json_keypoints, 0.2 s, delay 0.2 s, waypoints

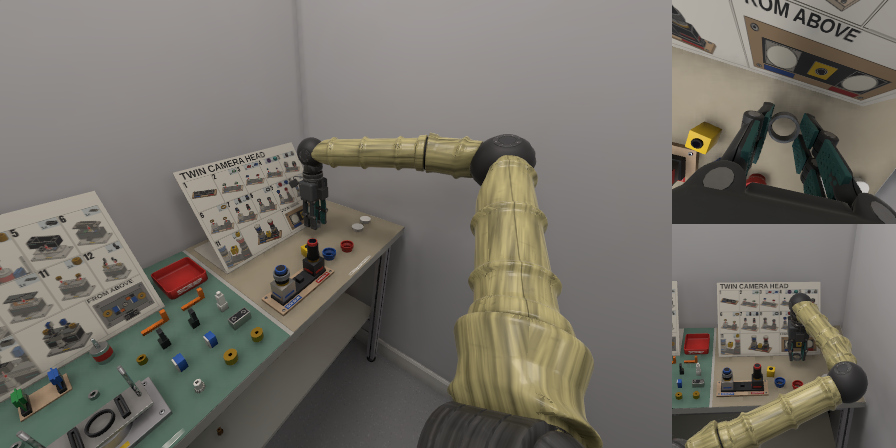R 737 -513 53, -1 0 -100, 19 -98 0, 37. Base. Head -41 31. Camera 118 -61 492, 64 -57 -51, -66 -75 0
{"arm": {"points": [737.3, -512.1, 172.6, 731.2, -484.8, 52.6, 742.0, -540.2, 52.7]}, "base": [0.0, 0.0, 0.000], "head": [-0.723, 0.536]}

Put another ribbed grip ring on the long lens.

{"arm": {"points": [685.4, -469.5, 245.7, 679.8, -446.2, 125.6, 689.1, -494.1, 125.8]}, "base": [0.1, 0.1, 0.001], "head": [-0.722, 0.537]}
